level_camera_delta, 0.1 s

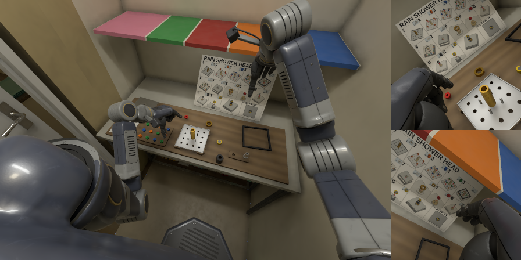R 201 316 446, 0 100 0, 39 0 92, 96, tips 15 -12 123, 21 106 124, 4 106 125, -13 107 122, -28 104 102. L -101 520 421, 25 97 3, -55 16 -82, 72, tips 15 12 123, 15 -106 124, 6 -44 75, -10 -40 66, -22 -39 60. Camera 688, 0 80 61, 100 0 0

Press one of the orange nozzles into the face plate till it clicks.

R500500500 L478500502499499512500t500500500i500500500m500501501r500500500l500500501
